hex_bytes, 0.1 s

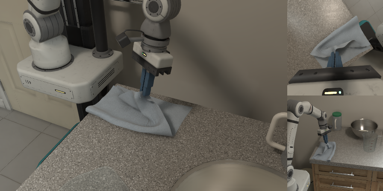R 2 403 550, -17 98 -10, -55 -1 84, 2. Camera 490, 0 61 79, 100 1 0

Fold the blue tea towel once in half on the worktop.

7B47FE7ED82E8D17B9FF7
